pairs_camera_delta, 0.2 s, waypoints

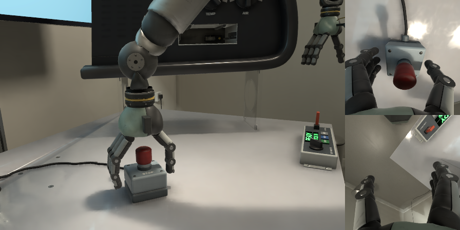R 551 -200 990, 3 97 24, -95 10 -30, 126, tips 0 -75 145, 23 74 147, 0 74 147, -23 74 147. L -63 121 592, 2 97 24, 93 -10 35, 102, tips 0 61 145, 23 -59 147, 0 -59 147, -23 -59 147. Camera 308, -2 -97 -24

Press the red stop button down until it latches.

R: position x=+0 y=+0 z=+0 rotation rx=+0.0 ry=+0.0 rz=+0.1 | L: position x=+0 y=-21 z=-5 grip=+1 thumb thumb_x=+0 thumb_y=+0 thumb_z=+0 index index_x=+0 index_y=+0 index_z=+0 middle middle_x=+0 middle_y=-1 middle_z=+0 ring ring_x=+0 ring_y=+0 ring_z=+0
